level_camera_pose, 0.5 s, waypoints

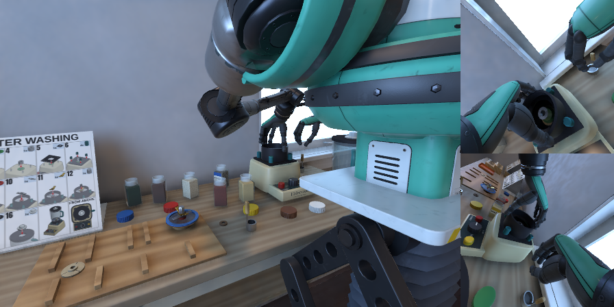R 305 193 942, -26 96 2, -96 -26 6, 10, tips 15 35 124, 21 59 125, 4 60 125, -12 60 122, -27 62 109. L 173 189 868, -3 100 -2, 36 -1 -93, 96, tips 15 12 123, 21 -101 125, 4 -102 125, -12 -98 122, -27 -95 107. Base. Camera 343, -1 24 97, 100 3 0
R576548485474596502404474506010t500500500i500500500m500500500r500500500l500500500 L543547467497600498536499407096t500500500i500500500m500500500r500500500l500500500 B500500500

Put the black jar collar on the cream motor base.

L543547467496600498536499407096t501502500i500499500m500499500r500499500l500498499
